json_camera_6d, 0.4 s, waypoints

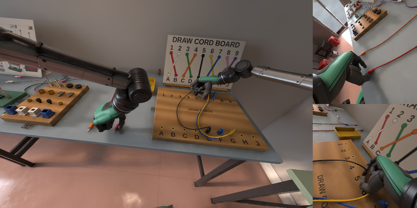R 210 -47 560, -35 78 52, -56 -62 55, 9, tips 18 30 106, 18 64 107, 6 45 71, -10 41 62, -22 39 57. L -153 79 384, -6 72 69, 100 9 -2, 11, tips 15 -28 125, 15 -66 125, 7 -43 74, -10 -40 66, -22 -39 60. Base. Camera 1162, 6 -72 -69
{"right": {"position": [0.210, -0.047, 0.560], "rotation": [-0.751, 0.105, -0.652, -0.563, -0.618, 0.549], "gripper": 0.009, "thumb": [0.018, 0.030, 0.106], "index": [0.018, 0.064, 0.107], "middle": [0.006, 0.045, 0.071], "ring": [-0.010, 0.041, 0.062], "little": [-0.022, 0.039, 0.057]}, "left": {"position": [-0.153, 0.079, 0.384], "rotation": [0.075, -0.683, 0.726, 0.996, 0.092, -0.016], "gripper": 0.011, "thumb": [0.015, -0.028, 0.125], "index": [0.015, -0.066, 0.125], "middle": [0.007, -0.043, 0.074], "ring": [-0.010, -0.040, 0.066], "little": [-0.022, -0.039, 0.060]}, "base": [0.000, 0.000, 0.000]}

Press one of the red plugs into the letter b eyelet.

{"right": {"position": [0.217, -0.057, 0.556], "rotation": [-0.751, 0.105, -0.652, -0.563, -0.618, 0.549], "gripper": 0.014, "thumb": [0.018, 0.027, 0.106], "index": [0.017, 0.067, 0.107], "middle": [0.006, 0.044, 0.074], "ring": [-0.010, 0.041, 0.065], "little": [-0.021, 0.039, 0.059]}, "left": {"position": [-0.154, 0.092, 0.399], "rotation": [0.076, -0.686, 0.724, 0.996, 0.092, -0.017], "gripper": 0.011, "thumb": [0.015, -0.028, 0.125], "index": [0.015, -0.065, 0.125], "middle": [0.006, -0.043, 0.074], "ring": [-0.010, -0.040, 0.066], "little": [-0.021, -0.039, 0.060]}, "base": [0.000, 0.000, 0.000]}
